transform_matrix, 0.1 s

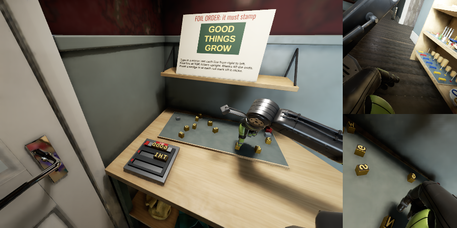R 360 -500 909, 1 0 -100, 60 -80 0, 21, tips 15 21 124, 15 72 125, 6 44 74, -10 40 66, -22 40 59. L -63 380 401, -65 52 -56, 66 75 -6, 96, tips 15 12 123, 21 -106 124, 4 -106 125, -13 -107 122, -28 -104 102. Base. Head -26 31. Camera 100 -41 1297, 77 -38 -51, -44 -90 0
right matrix: 0.802 0.597 0.005 0.360 0.597 -0.802 0.004 -0.500 0.006 0.000 -1.000 0.909; gripper: 0.021; thumb: 0.015 0.021 0.124; index: 0.015 0.072 0.125; middle: 0.006 0.044 0.074; ring: -0.010 0.040 0.066; little: -0.022 0.040 0.059
left matrix: -0.390 0.657 -0.646 -0.063 0.412 0.752 0.515 0.380 0.823 -0.065 -0.564 0.401; gripper: 0.096; thumb: 0.015 0.012 0.123; index: 0.021 -0.106 0.124; middle: 0.004 -0.106 0.125; ring: -0.013 -0.107 0.122; little: -0.028 -0.104 0.102
base: 0.000 0.000 0.000
head: -0.452 0.535

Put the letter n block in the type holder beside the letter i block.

right matrix: 0.802 0.598 0.006 0.361 0.598 -0.802 0.005 -0.498 0.008 0.000 -1.000 0.909; index: 0.015 0.072 0.126; middle: 0.006 0.044 0.075; little: -0.021 0.040 0.058
left matrix: -0.390 0.657 -0.646 -0.062 0.413 0.751 0.515 0.380 0.823 -0.066 -0.564 0.401
